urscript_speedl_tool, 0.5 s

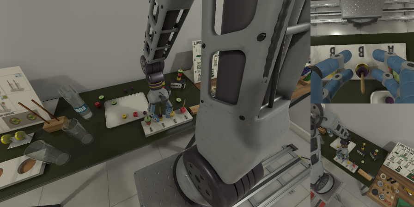R 31 434 303, 17 92 -35, -93 3 -36, 33, tips 18 -24 147, 18 25 147, -18 24 146, -18 -24 147. Base. Head -21 48. Camera 519, 0 75 66, 100 0 0

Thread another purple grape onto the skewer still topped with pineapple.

speedl(in_tool([0.047, 0.001, -0.130, -0.06, -0.07, 0.00]), a=5)
rq_move(188)
set_thumb([0.000, 0.000, 0.000])
set_index([0.000, 0.000, 0.000])
set_middle([0.000, 0.000, 0.000])
set_ring([0.000, 0.000, 0.000])
set_base([0.000, 0.000, 0.000])
set_head([0.00, 0.00])
